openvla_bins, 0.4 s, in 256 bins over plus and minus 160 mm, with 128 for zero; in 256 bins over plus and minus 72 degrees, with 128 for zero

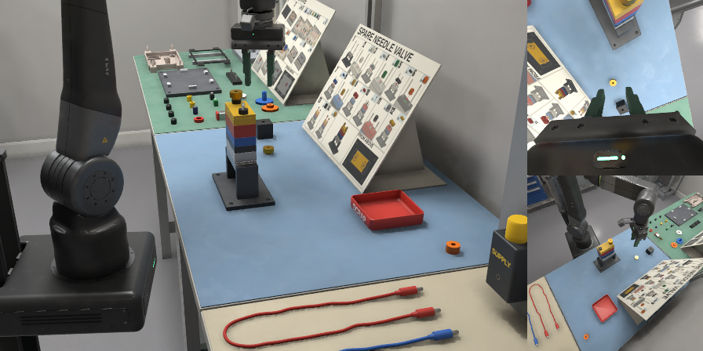R -10 -211 1448, 1 91 42, -99 -5 14, 38. Base. Camera 598, -1 -91 -41

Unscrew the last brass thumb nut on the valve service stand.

119 115 100 128 149 138 88 128 128 128
